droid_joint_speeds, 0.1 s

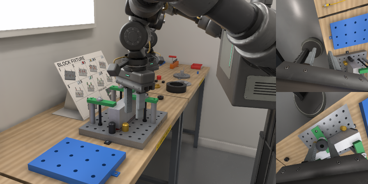R joints 113 18 -112 123 -66 11 -134, 425 -127 192, 0 0 -100, 53 85 0, 36. L joints 123 39 -114 132 -72 17 50, 410 262 241, 0 0 -100, 76 -65 0, 39. Torso joints 804. Base. Camera 302 903 514, 14 -94 -32, -99 -16 3

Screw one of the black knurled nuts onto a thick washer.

[-0.01, -0.05, 0.01, -0.01, 0.00, -0.01, 0.04, 0.77, 0.00, 0.04, -0.01, 0.00, 0.00, -0.01, -0.04, 0.65, 0.000, 0.000, 0.000, 0.00]
